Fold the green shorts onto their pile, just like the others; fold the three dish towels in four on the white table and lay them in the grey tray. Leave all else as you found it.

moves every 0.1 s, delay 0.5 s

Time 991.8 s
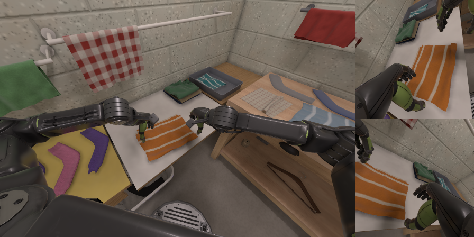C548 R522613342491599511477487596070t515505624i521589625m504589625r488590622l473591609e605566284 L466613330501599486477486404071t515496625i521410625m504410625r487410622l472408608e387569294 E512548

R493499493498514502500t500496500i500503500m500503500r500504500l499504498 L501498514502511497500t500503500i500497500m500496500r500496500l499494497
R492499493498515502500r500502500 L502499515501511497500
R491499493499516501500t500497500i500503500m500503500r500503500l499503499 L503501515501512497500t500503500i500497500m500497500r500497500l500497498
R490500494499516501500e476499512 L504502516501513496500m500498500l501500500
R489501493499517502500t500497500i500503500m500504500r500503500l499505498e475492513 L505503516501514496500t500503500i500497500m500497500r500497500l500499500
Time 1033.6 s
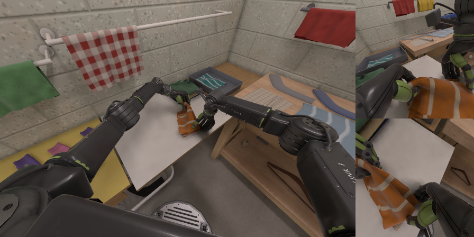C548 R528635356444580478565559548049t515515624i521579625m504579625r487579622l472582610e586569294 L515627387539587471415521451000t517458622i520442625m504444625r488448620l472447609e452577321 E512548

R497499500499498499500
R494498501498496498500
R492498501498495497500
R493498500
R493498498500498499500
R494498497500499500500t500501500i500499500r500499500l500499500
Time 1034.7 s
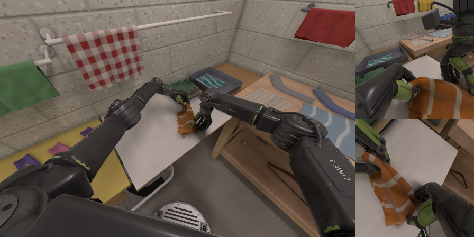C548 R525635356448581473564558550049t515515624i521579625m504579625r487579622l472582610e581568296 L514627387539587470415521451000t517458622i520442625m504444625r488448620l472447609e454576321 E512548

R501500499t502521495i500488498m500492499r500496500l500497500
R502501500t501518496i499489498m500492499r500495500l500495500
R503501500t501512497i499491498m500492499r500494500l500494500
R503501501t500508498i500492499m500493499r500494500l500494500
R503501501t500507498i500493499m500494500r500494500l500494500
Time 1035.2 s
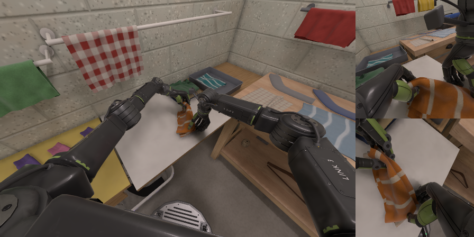C548 R522635355448581472564558550038t515523624i521575625m504577625r487574622l472576609e580568297 L514627387539587470415521451000t517458622i520442625m504444625r488448620l472447609e454576321 E512548

R502501501i500494499
R503501501t501507498i500493499m500496500r500496500l500496500
Rt501508497i500493498m500496499r500496500l500496500
R502500500t501509497i500492498m500496499l500496500
Rt501510496i499491497m500496499r500497500l500497500
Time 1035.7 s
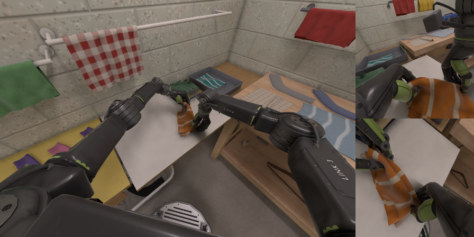C548 R523636355448581472564559550006t516542620i521562624m504565623r487566622l472568610e580569297 L514627387539587470415521451000t517458622i520442625m504444625r488448620l472447609e454576321 E512548

hold
Rm500496499r500498500l500498500
Rt502511496
hold
Ri500490497m501496499r500499500
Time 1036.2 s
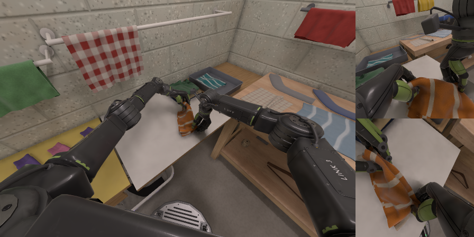C548 R524637356448581472564559550003t516543620i521560624m504561624r488560622l472562610e580569296 L514627387539587470415521451000t517458622i520442625m504444625r488448620l472447609e454576321 E512548

hold
Rt502512496r500499500l500499500
Ri500489497
R502495498501501499500t501512495m500495499r500499500 L499497497501500500500
R503490498503501498500t501513494i499488496m500494498r500498500l500499500 L498496496503500501500
R504486498505501496500i499488496l500498500 L496495495504499502500
R504484498506501495500 L496493495504499502500
R505483498506501495500 L496492495504499501500
R505482498506501495500 L497492495505499501500
R503481498507501495500 L497491496505498502500
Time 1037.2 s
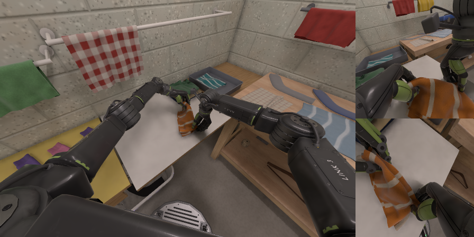C548 R524636356448581474565557550002t516543622i521560625m504560625r488556622l472558610e580569296 L514626387539588471415521451000t517458622i520442625m504444625r488448620l472447609e453577321 E512548

R501479498507500495500m500494498 L497489497505498502500e484497500
R501479498507500494500 L497488497505499501500
R501480498507501494500i499487496 L497486497505499501500
R500479498507501494500t501514495 L497484496505499502500
R500479498507500494500r500499500 L497483496505499502500
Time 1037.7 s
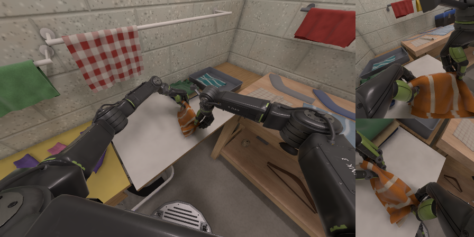C548 R527628356455588484570545555002t516543621i521560625m504560625r488555622l473557610e584563296 L512623386536591479416522451000t517458622i520442625m504444625r488448620l472447609e441581320 E512548

R500480498507500494500l500499500 L498483497504499501500
R500481498507500494500t502515493i500486495m501493497 L498483498504499501500
R500482498506500495500r500499500 L498482498504499501500
R500482498506501495500 L498482498503499501500
R500485498505501495500t501515494 L499483497503499501500
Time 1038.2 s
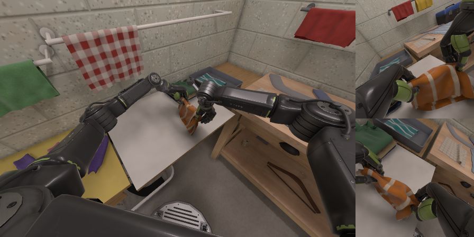C548 R527617356465594497575530559002t516543622i520560626m504560625r488555622l473557610e586555296 L510617385533594488416524451000t517458622i520442625m504444625r488448620l472447609e432580319 E512548

R500486498504500496500 L499484498503499501500
R500491498503500497500 L500489498502500501500
hold
R501498499
hold
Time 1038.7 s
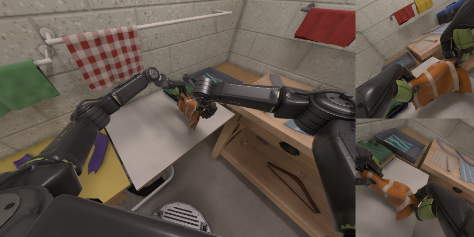C548 R528608356475596508578515561002t516543622i521561626m505560625r488553622l473556610e585549297 L509608385532595495416526451000t517458622i520442625m504444625r488448620l472447609e427577319 E512548

hold
hold
hold
hold
hold
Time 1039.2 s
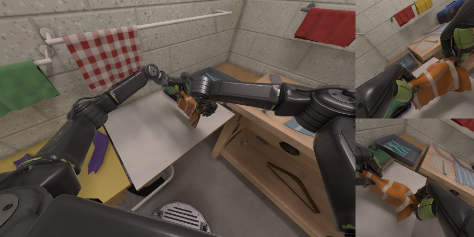C548 R528605356479597511578510561002t516543622i521561626m505560625r488553622l473556610e584546297 L509605385531595498416526452000t517458622i520442625m504444625r488448620l472447609e425575319 E512548

hold
hold
hold
hold
hold
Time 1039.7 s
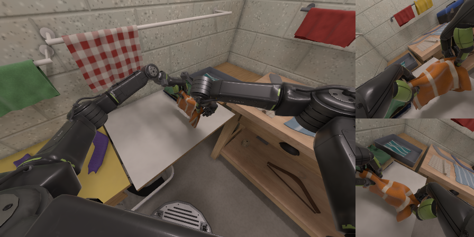C548 R528605356478597511578510561002t516543622i521561626m505560625r488553622l473556610e584546297 L509605385531595498416526452000t517458622i520442625m504444625r488448620l472447609e425575319 E512548

hold
hold
hold
R500493499 L499492499500499500500
R500486499500499500500 L498485499500498500500
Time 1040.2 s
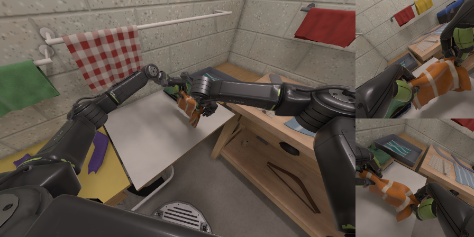C548 R528605356478597511578510561002t516543622i521561626m505560625r488553622l473556610e584546297 L509605385531595498416526452000t517458622i520442625m504444625r488448620l472447609e425575319 E512548

R500481499501498501500 L497480499501498500500
R500480499 L496479499501498500500
R500478499500499500500 L497478499500498501500e497486502
R500476499500499500500 L496476500500498501500
R500476500500498501500 L496476499500497500500
